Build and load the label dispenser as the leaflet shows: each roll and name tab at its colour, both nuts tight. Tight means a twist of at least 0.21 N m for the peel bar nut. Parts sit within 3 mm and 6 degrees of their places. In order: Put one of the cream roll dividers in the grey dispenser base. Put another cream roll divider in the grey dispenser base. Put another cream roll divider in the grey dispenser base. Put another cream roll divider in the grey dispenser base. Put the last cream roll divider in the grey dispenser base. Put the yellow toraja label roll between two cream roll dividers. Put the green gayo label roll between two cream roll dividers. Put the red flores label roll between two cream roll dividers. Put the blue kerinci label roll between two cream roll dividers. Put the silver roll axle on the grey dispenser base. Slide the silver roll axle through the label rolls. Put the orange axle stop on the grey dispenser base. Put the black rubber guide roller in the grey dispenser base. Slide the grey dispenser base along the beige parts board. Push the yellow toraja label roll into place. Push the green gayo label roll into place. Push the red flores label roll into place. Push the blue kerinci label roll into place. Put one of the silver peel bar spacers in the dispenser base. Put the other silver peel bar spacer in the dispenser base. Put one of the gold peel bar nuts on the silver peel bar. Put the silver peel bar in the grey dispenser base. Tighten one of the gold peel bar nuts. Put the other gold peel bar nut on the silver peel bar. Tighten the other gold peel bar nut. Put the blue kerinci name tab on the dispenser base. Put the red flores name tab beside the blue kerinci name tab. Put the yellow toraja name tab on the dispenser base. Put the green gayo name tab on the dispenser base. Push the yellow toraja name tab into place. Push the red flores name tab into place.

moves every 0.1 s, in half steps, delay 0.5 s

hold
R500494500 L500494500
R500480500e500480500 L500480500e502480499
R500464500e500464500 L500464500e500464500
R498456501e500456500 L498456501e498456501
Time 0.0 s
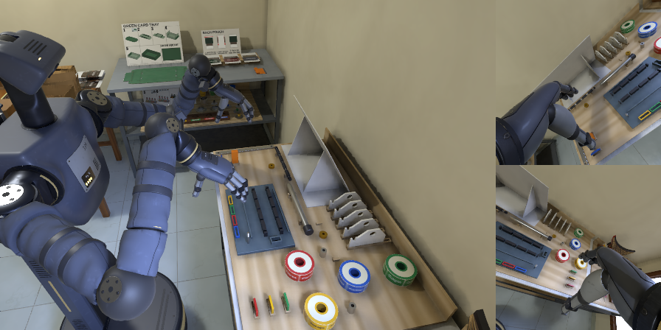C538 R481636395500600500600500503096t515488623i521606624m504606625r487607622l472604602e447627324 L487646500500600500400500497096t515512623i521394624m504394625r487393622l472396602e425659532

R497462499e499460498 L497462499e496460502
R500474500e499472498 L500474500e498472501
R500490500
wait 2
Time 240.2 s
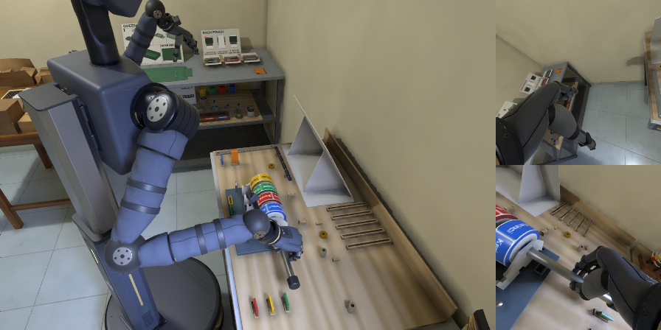C538 R526699399495599515597501523013t515531624i522560626m504559625r487559621l473555609e428653364 L434618590500600500433500426096t515512623i521394624m504394625r487393622l472396602e369632568

R496498512
R496498510
R497498510
R498498512
R498498512
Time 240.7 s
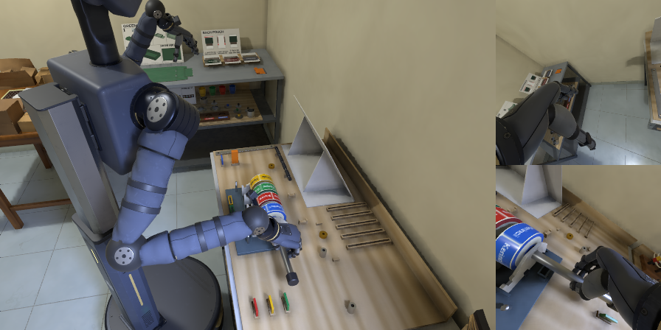C538 R525700402495599515597501523013t515531624i522560626m504559625r487559621l473555609e428655365 L434618590500600500433500426096t515512623i521394624m504394625r487393622l472396602e369632568

R497500510
R496500510
R496498510
R496498512e501494493
R496498512e505490485
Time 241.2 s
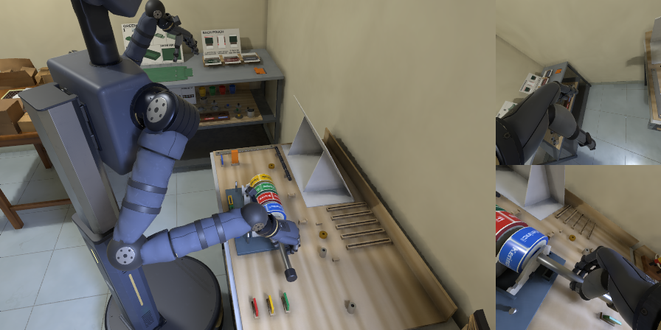C538 R525700405495599515597501522013t515531624i522560626m504559625r487559621l473555609e428656367 L434618590500600500433500426096t515512623i521394624m504394625r487393622l472396602e369632568

R497498510
R497498510
R498498512e503500497
R498498512e504494490
R498498512e505492487
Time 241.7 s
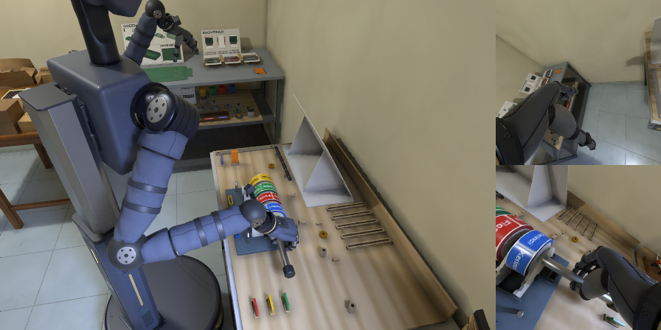C538 R524700408495599515597501522013t515531624i522560626m504559625r487559621l473555609e428656367 L434618590500600500433500426096t515512623i521394624m504394625r487393622l472396602e369632568

R498498512e506492489
R498498512
R497498510
R497498510e503500497
R496500510e504496490
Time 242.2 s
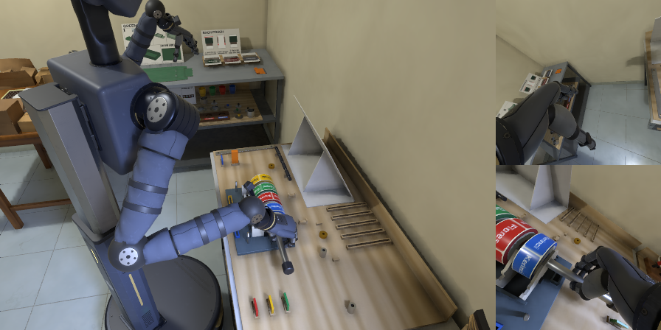C538 R523700411495599515597501522013t515531624i522560626m504559625r487559621l473555609e429655366 L434618590500600500433500426096t515512623i521394624m504394625r487393622l472396602e369632568

R496500510e506494489
R496498510t501532487i498479491e506492489
R496498510
R496500512
R498500512
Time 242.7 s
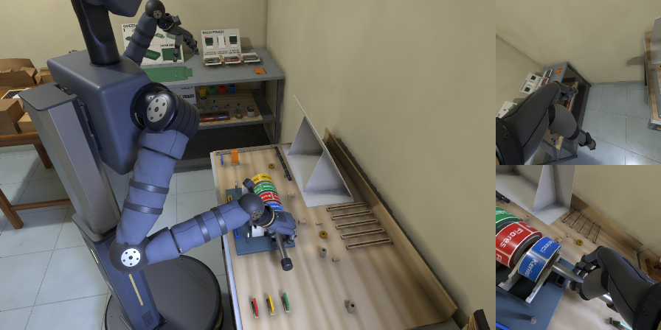C538 R523699414495599515597501522013t515531624i522560626m504559625r487559621l473555609e430655365 L434618590500600500433500426096t515512623i521394624m504394625r487393622l472396602e369632568

R498498512
R498498512
R499498513
R499498513
R496500512
